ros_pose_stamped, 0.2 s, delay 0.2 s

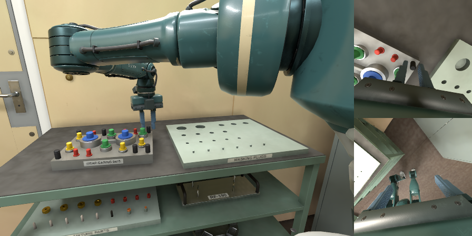R 341 -187 249, 0 0 -100, 0 -100 0, 110. L 329 550 55, 0 0 -100, 69 -73 0, 28. Base. Camera -270 210 292, 90 33 -29, 34 -94 -1
right_pose: {position: {x: 0.3407, y: -0.1870, z: 0.2488}, orientation: {x: -1.000, y: 0.000, z: 0.000, w: 0.000}}
right_gripper: {position: 0.1100}
left_pose: {position: {x: 0.3288, y: 0.5500, z: 0.0554}, orientation: {x: 0.929, y: 0.370, z: 0.000, w: 0.002}}
left_gripper: {position: 0.0279}
base: {forward: 0.0000, left: 0.0000, turn_left: 0.000}

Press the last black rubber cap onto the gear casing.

right_pose: {position: {x: 0.3407, y: -0.1870, z: 0.2484}, orientation: {x: -1.000, y: 0.000, z: 0.000, w: 0.000}}
left_pose: {position: {x: 0.3294, y: 0.5478, z: 0.0855}, orientation: {x: 0.929, y: 0.370, z: 0.000, w: 0.002}}
base: {forward: 0.0001, left: 0.0000, turn_left: 0.000}
